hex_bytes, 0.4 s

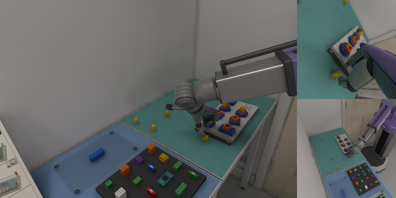R 197 479 602, 21 96 -15, 59 0 81, 11, tips 15 26 123, 15 68 123, 6 37 87, -8 31 78, -18 32 70. Base. Camera 1272, -3 47 88, 100 6 0

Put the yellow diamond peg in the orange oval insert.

7F07E388B7FD81683BFE980F87B7E480D7AF7F38007F27E48037F17F780A7FD7F4800800800
